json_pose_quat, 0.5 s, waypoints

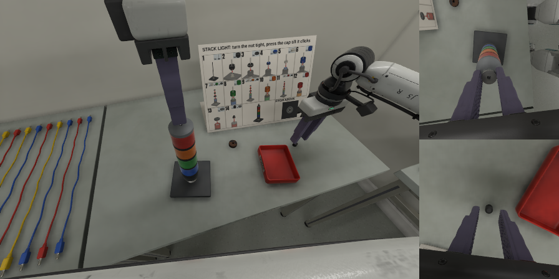R 465 -351 46, 0 0 -100, -26 97 1, 34. L 365 31 289, 0 0 -100, -99 -17 0, 25. Base. Head -5 52. Camera 145 -7 483, 61 -5 -79, -9 -100 0
{"right": {"position": [0.465, -0.351, 0.046], "rotation": [0.002, 0.130, -0.991, -0.003], "gripper": 0.034}, "left": {"position": [0.365, 0.031, 0.289], "rotation": [0.000, -0.765, 0.644, 0.000], "gripper": 0.025}, "base": [0.000, 0.000, 0.000], "head": [-0.089, 0.909]}

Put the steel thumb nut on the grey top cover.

{"right": {"position": [0.465, -0.351, 0.047], "rotation": [0.000, 0.131, -0.991, -0.002]}, "left": {"position": [0.365, 0.031, 0.284], "rotation": [-0.001, -0.766, 0.643, 0.001], "gripper": 0.020}, "head": [-0.087, 0.909]}
